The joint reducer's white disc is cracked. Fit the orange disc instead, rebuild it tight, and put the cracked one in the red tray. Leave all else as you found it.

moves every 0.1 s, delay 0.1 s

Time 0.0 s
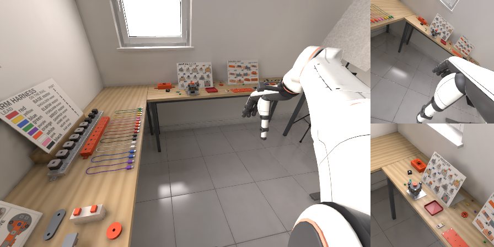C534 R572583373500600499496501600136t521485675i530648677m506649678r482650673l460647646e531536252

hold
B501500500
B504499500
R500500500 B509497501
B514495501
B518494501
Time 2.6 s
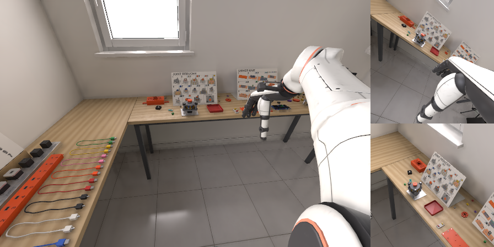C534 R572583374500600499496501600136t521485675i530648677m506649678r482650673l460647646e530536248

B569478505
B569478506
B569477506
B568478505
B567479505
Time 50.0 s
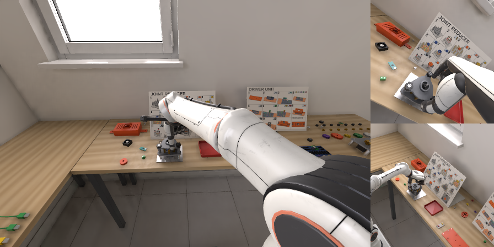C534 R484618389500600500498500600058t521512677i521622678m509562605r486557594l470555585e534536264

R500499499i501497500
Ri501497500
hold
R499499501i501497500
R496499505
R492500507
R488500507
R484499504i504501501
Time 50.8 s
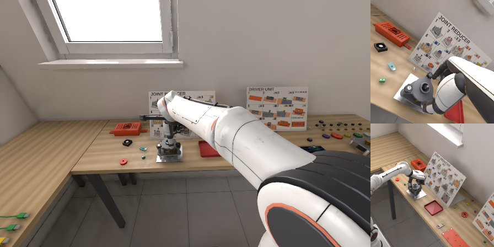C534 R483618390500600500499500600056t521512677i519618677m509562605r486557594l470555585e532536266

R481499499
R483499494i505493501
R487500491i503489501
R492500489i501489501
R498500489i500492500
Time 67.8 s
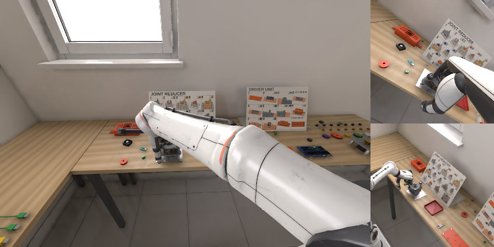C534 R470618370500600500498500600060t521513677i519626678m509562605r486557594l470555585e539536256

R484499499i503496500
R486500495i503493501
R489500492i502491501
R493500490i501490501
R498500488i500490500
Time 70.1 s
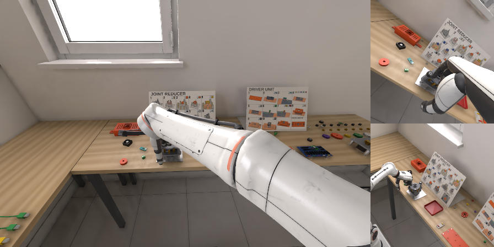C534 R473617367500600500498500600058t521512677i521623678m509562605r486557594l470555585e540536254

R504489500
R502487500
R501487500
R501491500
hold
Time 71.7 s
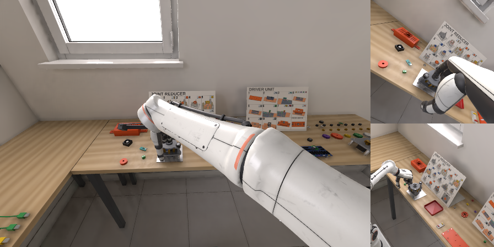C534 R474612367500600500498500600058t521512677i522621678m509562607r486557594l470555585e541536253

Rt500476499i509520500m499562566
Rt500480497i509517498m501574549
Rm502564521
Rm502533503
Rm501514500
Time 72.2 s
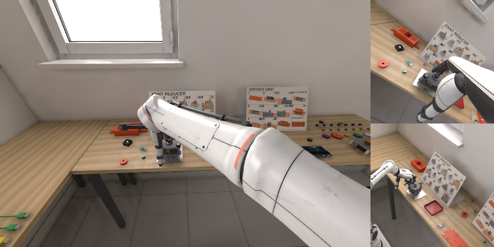C534 R474612367500600500498500600136t521485675i533648677m508641678r486557594l470555585e541536252

Ri500501500
hold
R500498502500502500500t500511502i500493501m500495500
R498494506500507500500t500517502i500488501m500490500
R495494509500511500500t500516501i500490500m500489500
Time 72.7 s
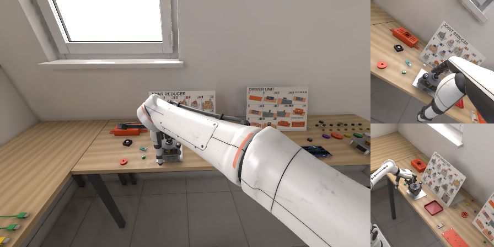C534 R474611368500600500500500600132t521490676i533641679m509646678r486557594l470555585e541536253

R493496511500514500500t500511500m500489500
R492499512500515500500t500511500i500495499m500489500
R493500513500516500500t500514500i500490500m500489500
R493501513500516500500t500513500i500490500m500488500
R493500513500516500500t500510500i500490500m500488500
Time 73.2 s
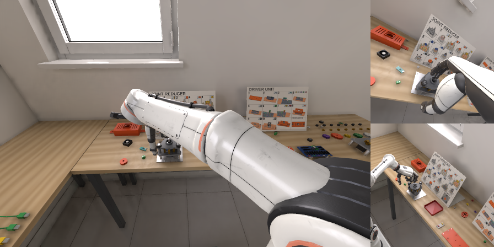C534 R470609375500600500529500596093t521513677i533627678m509628678r486557594l470555585e534536263

R494502511499514500500t500509500i500490500m500488500
R495506509500511500500t500508500i500490500m500488500
R497507506500507500500t500508500i500489500m500488500
R499504502t500508500i500488500m500487500
Rt500509500i500488500m500487500
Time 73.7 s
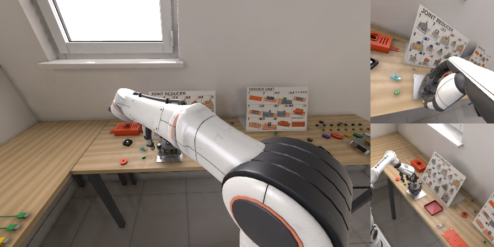C534 R467612380500600500548500588062t521526677i533611678m509608678r486557594l470555585e525537272

Rt500509500i500487500m500488500
Rt500508500i500494500m500494500
Rt500503500i500493500m500497500
Rt500499500i500498500m500499500
R502498499t500504499i500495499m500496499r500500498l500501499
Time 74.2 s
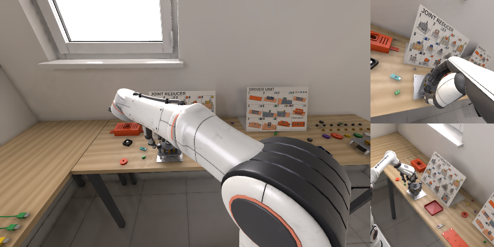C534 R467612380500600500548500588037t521537677i533596679m509595678r486557594l470555585e525537272

Rt500502500i500498500m500499500r500500499l500501500
hold
Rr500500501l500500501
Rm500501500
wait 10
R501507500
R501514500
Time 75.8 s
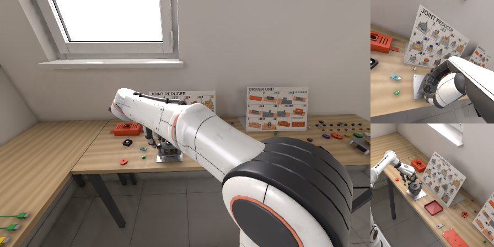C534 R467612380500600500548500588034t521538677i533594679m509594678r486557594l469556585e525537272

R501514499
R501509499
R501504499
hold
hold
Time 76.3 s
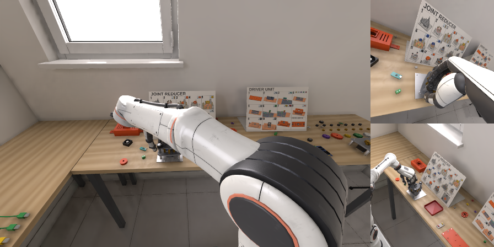C534 R467617380500600500548500588034t521538677i533594679m509593677r486557594l469556585e524537273

Rt500504500i500496500m500498501
Rt500506500i500493500m500496501
Ri500493499m500496500
Rt500505500i500498500m500495500
Rt500505500i500499499m500495500
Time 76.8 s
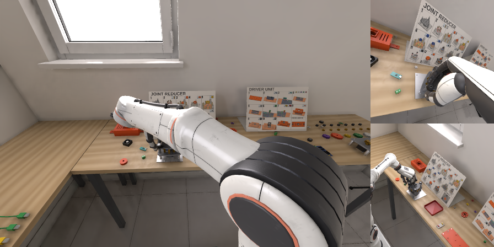C534 R467617380500600500548500588024t521544677i534589679m509589678r486557594l469556585e524537273

Rt500505500m500499500
Rt500505500m500501500
Rt500505500
Rt500503498i500497499m500497499r500500499l501500499
Rt501508497i499494499m499493498r500501496l501500497
Rt501514495i499491498m499490497r500500496l501501496
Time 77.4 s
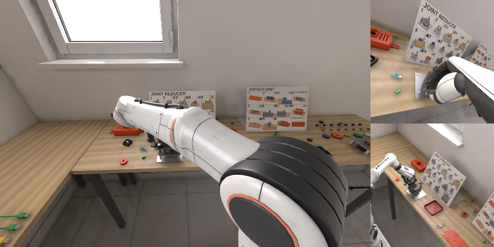C534 R467617380500600500548500588018t521550677i534589678m509588678r486557593l470556584e524537273

R501500499t501515496r500500496l501501496
R501500499500497500500r500500496l501501496
R501500499500480500500r500500496
R502499499500462500500t501514495i498492497r500501496l500501497
R502499498500460501500r499501496l500501497
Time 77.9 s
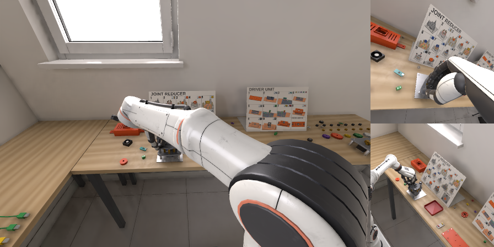C534 R467618380501600499529500596015t522551676i534588678m508586678r486557587l470557578e526537271

R502499499501467501500
R501498499501472502500r499501496l500501497
R501497499501476502500
R501495499501486501500r500501497l500501497
R501493499
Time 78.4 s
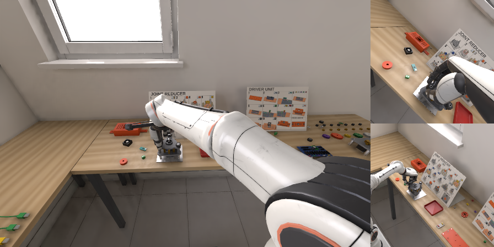C534 R468618380501600500473501596015t522551676i534588678m508586678r486558581l469559574e534536263

Rr500502499
hold
hold
R500496499r499502499
R500499499
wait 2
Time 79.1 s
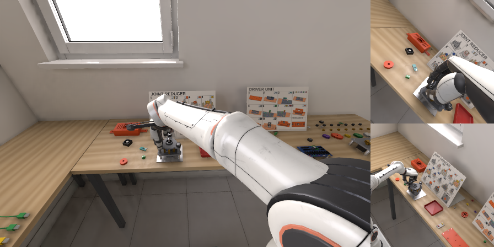C534 R468618380501600500472500596015t522551676i534588678m508586678r485561579l469559572e534536263

Rt500510497i499494498m500494497
Rt500503499i500498499m500498499
Rt500499500i500501500m500501500
Rt500499500i500501500m500501500
Rt500498500i500502500m500502500
Rt500498500i500502500m500502500
Rt500493500i500505500m500506500r500499502l500499502
Rt500492500i500505500m500507500r500500505
Rt500493500i500503500m501505500r500499506l501497507
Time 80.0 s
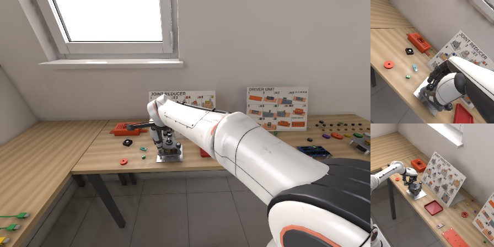C534 R468618380500600500472500596027t521545676i534593678m508592678r485561581l468559573e534536263

Ri500499500m501501500r501495507l501499504
R501499500500502501500i500499500r501496506l501498507
R501500499500511501500r500498506l501499506
R500500499499522500500t500499501r500501505
R499500499499527499500r500500503
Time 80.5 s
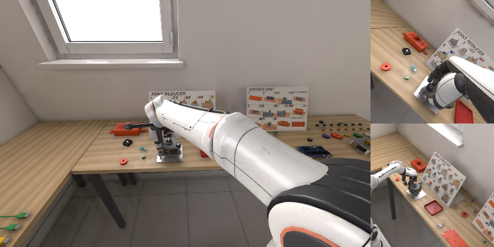C534 R468618380499600500484500599033t521540676i534594678m509594678r486557591l469556583e534536263

R499500500500533499500r500500502
R500500500500541499500l500500501
R500501500500544499500
R499501500499544499500
R500502500499532499500
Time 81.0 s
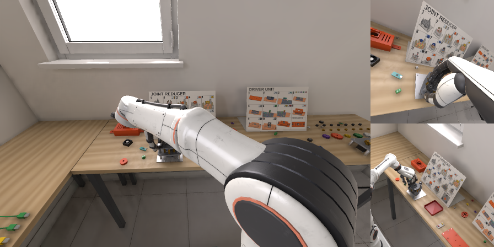C534 R467617380499600501553500585033t521539677i534594678m509592677r486557594l469556585e525537272

R501503500499514499500
Rm499503501
Rm499504501
Rm499505501
R503501499t500503499m499502501
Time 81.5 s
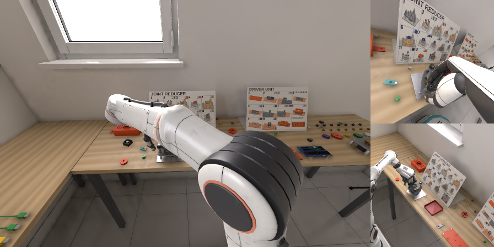C534 R467617380500600501569499573033t521539677i534594678m509592677r486557594l469556585e518539278

Rt500507499i500496500m500497501
Rt500506500
Ri500496500m500496500
Rt500503500i500496500m500495500
Rt500505500i500496500
R500500499499500500500i500495500m500501500
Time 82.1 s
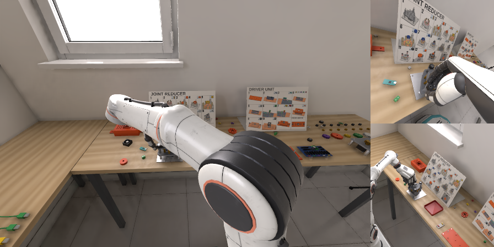C534 R467617380500600501569500572022t521545677i534590678m509587678r486557594l469556585e518539278

Rt500501500i500498500m500501500
Rt500504498i499498499m500496498r500500499l501500499
Rt501510496i499495498m500492497r500500496l501500496
Rt502515495i498492497m499490496
R501500499500486500500m499491497r500500496l501501496
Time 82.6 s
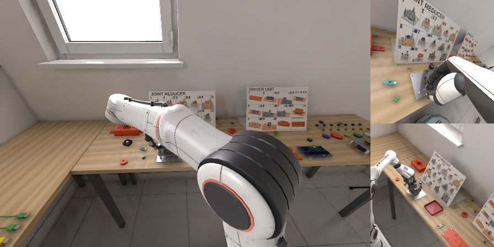C534 R467617380500600500569500572017t521549676i534588678m509586678r486557592l470556583e518539279

R501500499500466500500r500500496l501501496
R502499498500458501500m500493497r500500496
R502499498500459501500t501514496r500501496l500501497
R501499498501462502500r500501496l500501497
R501498498501467502500
